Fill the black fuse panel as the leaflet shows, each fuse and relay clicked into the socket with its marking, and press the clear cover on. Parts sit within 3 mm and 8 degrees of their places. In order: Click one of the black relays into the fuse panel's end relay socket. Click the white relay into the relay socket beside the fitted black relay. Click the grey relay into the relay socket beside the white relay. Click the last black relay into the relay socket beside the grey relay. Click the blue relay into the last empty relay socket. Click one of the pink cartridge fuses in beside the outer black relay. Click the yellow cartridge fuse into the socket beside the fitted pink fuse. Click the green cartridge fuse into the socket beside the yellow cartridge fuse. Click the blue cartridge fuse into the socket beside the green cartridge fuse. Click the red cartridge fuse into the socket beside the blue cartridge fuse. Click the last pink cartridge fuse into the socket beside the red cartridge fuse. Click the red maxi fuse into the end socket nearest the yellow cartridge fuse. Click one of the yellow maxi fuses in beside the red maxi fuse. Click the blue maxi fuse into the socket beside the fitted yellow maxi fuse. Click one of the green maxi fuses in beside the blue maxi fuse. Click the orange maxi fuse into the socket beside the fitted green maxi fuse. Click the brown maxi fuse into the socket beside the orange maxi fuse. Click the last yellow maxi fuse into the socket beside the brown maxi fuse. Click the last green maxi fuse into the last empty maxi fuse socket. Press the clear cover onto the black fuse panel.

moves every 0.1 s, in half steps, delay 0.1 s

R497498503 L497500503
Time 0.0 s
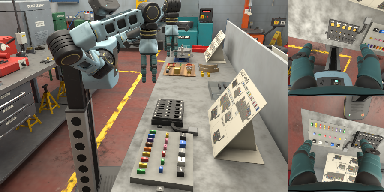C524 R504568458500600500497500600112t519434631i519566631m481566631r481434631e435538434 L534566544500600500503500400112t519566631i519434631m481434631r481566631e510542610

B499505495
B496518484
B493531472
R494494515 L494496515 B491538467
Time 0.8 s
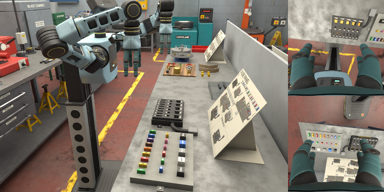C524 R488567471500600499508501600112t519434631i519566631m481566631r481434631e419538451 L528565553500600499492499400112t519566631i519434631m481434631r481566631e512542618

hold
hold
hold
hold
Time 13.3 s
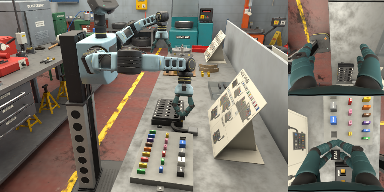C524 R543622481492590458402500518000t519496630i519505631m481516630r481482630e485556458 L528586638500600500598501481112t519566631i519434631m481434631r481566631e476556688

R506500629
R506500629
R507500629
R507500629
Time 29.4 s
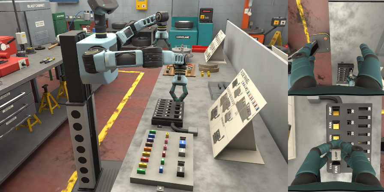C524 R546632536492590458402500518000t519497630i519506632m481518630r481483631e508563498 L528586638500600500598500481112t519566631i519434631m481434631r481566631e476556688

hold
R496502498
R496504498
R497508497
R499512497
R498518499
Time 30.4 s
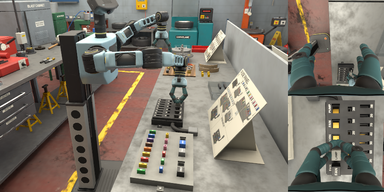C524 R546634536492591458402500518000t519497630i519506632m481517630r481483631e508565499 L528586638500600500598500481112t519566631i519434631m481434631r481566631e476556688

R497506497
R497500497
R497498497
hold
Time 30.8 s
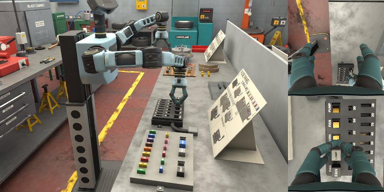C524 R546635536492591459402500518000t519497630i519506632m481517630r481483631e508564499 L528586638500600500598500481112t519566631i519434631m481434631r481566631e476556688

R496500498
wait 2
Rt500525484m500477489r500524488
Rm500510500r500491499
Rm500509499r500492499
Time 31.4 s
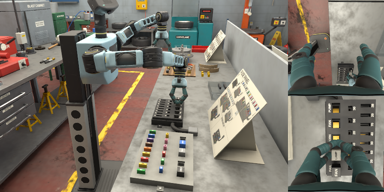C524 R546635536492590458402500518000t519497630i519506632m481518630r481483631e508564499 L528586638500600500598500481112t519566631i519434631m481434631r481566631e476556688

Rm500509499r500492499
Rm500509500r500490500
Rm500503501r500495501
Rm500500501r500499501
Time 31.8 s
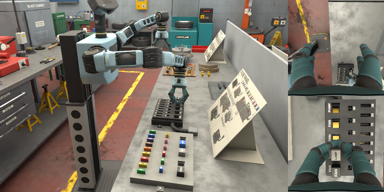C524 R546635536492590458402500518000t519497630i519506632m481528630r481473630e508564499 L528586638500600500598500481112t519566631i519434631m481434631r481566631e476556688

hold
Rm500499501
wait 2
R499484497
R498468495
R495456476
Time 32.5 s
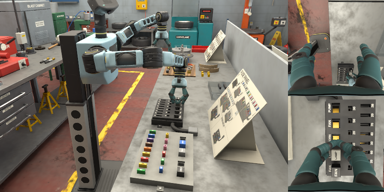C524 R546635536492590458402500518000t519497630i519506632m481527631r481473631e508563499 L528586638500600500598500481112t519566631i519434631m481434631r481566631e476556688

R492454449
R489466415
R487482388
R485494372
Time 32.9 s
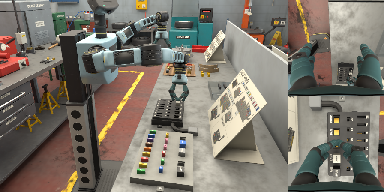C524 R545628529492591458402500518000t519497630i519506632m481527631r481473631e506559492 L528586638500600500598500481112t519566631i519434631m481434631r481566631e476556688

R484500365
R482502364
R482502364
R482502364
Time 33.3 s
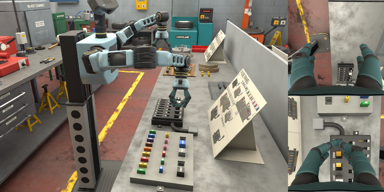C524 R543627507492591459402500518000t519497630i519506632m481527631r481473631e498558474 L528586638500600500598500481112t519566631i519434631m481434631r481566631e476556688

R482504364
R482504364
R484504365
R484504365e438506447
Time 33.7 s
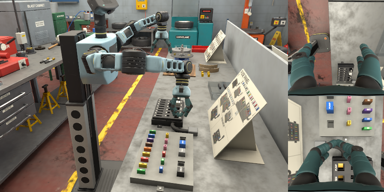C524 R541628484492591459402500518000t519497630i519506632m481527631r481473631e488558460 L528586638500600500598500481112t519566631i519434631m481434631r481566631e476556688

R484504365e439504454
R484502365
R484502365
R483506367
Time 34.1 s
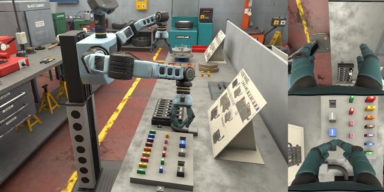C524 R539629461492591459402499518000t519497630i519506632m481527631r481473631e476559451 L528586638500600500598500481112t519566631i519434631m481434631r481566631e476556688

R484514369
R485524387
R488534412
R492538447
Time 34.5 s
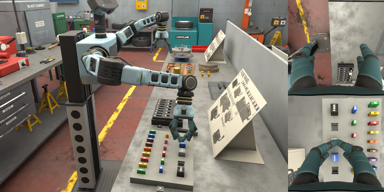C524 R537631439492591459402499518000t519497630i519506632m481527631r481473631e468562446 L528586638500600500598500481112t519566631i519434631m481434631r481566631e476556688

R497538477
R499530493
R498520499
R497512501
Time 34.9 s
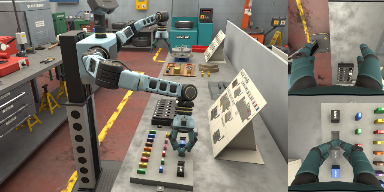C524 R536637432491591459402499518000t519497630i519506632m481527631r481473631e468565446 L528586638500600500598500481112t519566631i519434631m481434631r481566631e476556688

hold
R497504501
hold
hold
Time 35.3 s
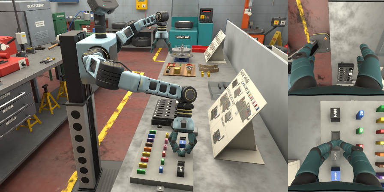C524 R536639432492591458402500518000t519497630i519506632m481527631r481473631e468565446 L528586638500600500598500481112t519566631i519434631m481434631r481566631e476556688

hold
hold
hold
R499498502
R498498504
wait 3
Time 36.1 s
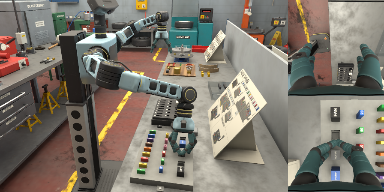C524 R536639433492591458402500518000t519497630i519506632m481527631r481473631e468565446 L528586638500600500598500481112t519566631i519434631m481434631r481566631e476556688

Rt500508497i500475485m500495500r500504501
Rt500499501i500498499
Rm500495500r500504500
Rm500495500r500505500
Ri500497499m500495500r500506500
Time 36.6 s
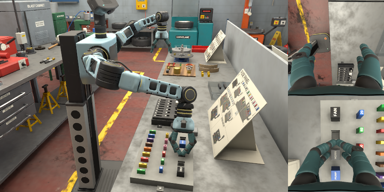C524 R536639433492591458402500518000t519494632i519507632m481523631r481476631e468565446 L528586638500600500598500481112t519566631i519434631m481434631r481566631e476556688

Rm500495500
Rm500495500r500505500
Rt500504498i500493497m500496499r500505499
R497488501t500514493i500478488m500480492r500520492
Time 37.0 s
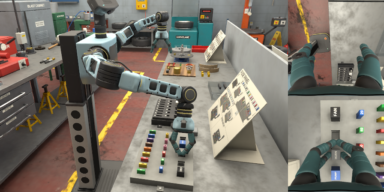C524 R536639433492591458402500518000t519494632i519507632m481519632r481480632e468565446 L528586638500600500598500481112t519566631i519434631m481434631r481566631e476556688

R497468501t500523485i500465475m500466481r500535480
R499444508t500528480i500459465m500459472r500542472e494480499
R500424520r500541472
R504424547i500459465
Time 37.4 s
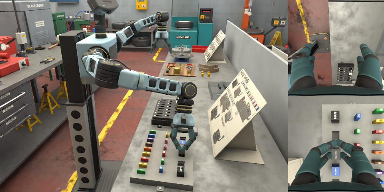C524 R536633433492591458402500518000t519497630i519506632m481517631r481483631e467564445 L528586638500600500598501481112t519566631i519434631m481434631r481566631e476556688

R506438581
R508460612
R511480631
R511492637e557482533
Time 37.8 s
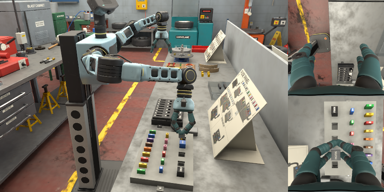C524 R537624447493590458402500518000t519497630i519506632m481517631r481483631e469560447 L528586638500600500598500481112t519566631i519434631m481434631r481566631e476556688

R510498639e563482540
R510500639e570482550
R510500639
R510500639
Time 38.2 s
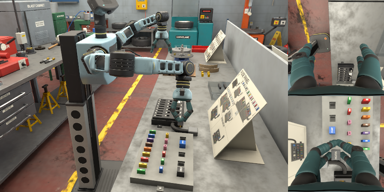C524 R539623470492590457402500518000t519497630i519506632m481517631r481483631e479557453 L528586638500600500598501481112t519566631i519434631m481434631r481566631e476556688

R510500639
R510500639
R509500641
R509502641
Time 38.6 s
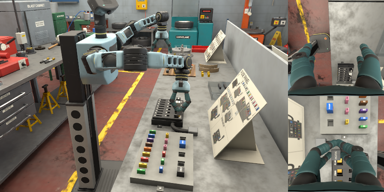C524 R541623494492590457402500518000t519497630i519506632m481517631r481483631e490556464 L528586638500600500598500481112t519566631i519434631m481434631r481566631e476556688

R510504639e561502596
R510512628
R507520610
R504528582
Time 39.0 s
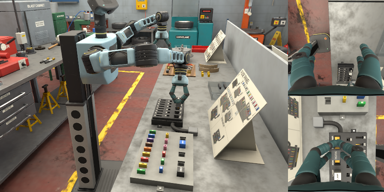C524 R543624517492590457402500518000t519497630i519506632m481517631r481483631e501556479 L528586638500600500598500481112t519566631i519434631m481434631r481566631e476556688

R501534548
R499534522
R498526506
R497516501
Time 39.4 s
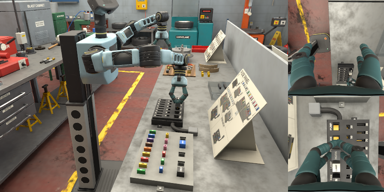C524 R544629525492590458402499518000t519497630i519506632m481517631r481483631e505559488 L528586638500600500598500481112t519566631i519434631m481434631r481566631e476556688

R497510501
hold
hold
hold
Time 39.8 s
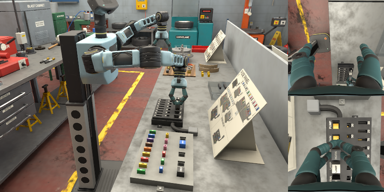C524 R544631526492590458402500518000t519497630i519506632m481517631r481483631e505560488 L528586638500600500598500481112t519566631i519434631m481434631r481566631e476556688

R497500497
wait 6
R497500497
hold
hold
hold
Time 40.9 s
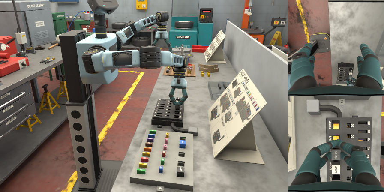C524 R544632525492590458402500518000t519497630i519506632m481517631r481483631e505561488 L528586638500600500598500481112t519566631i519434631m481434631r481566631e476556688

hold
R498500499
R498504499
R498508499
R499514497
R497518497
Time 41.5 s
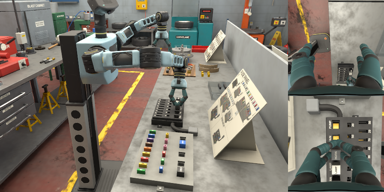C524 R544633525492590458402500518000t519497630i519506632m481517631r481483631e505561488 L528586638500600500598500481112t519566631i519434631m481434631r481566631e476556688

R497522497
R499524497
R499522497
hold
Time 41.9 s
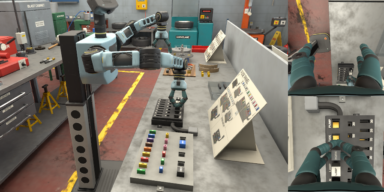C524 R544635525492591458402500518000t519497630i519506632m481517630r481483631e505562488 L528586638500600500598500481112t519566631i519434631m481434631r481566631e476556688

R499506497
R499500497
R499498497
hold
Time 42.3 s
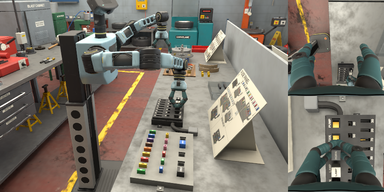C524 R544635525492591458402500518000t519497630i519506632m481517630r481483631e505562489 L528586638500600500598500481112t519566631i519434631m481434631r481566631e476556688

Rm500460473
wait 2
Rt500525484m500496497r500504497
Rm500509499r500490499
Rr500491499
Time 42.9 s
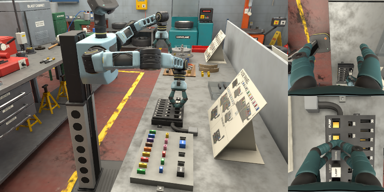C524 R544635525492590458402500518000t519497630i519506632m481518630r481482630e505562489 L528586638500600500598500481112t519566631i519434631m481434631r481566631e476556688

Rm500509499r500490500
Rm500508500
Rm500503501r500498501
Rm500500501
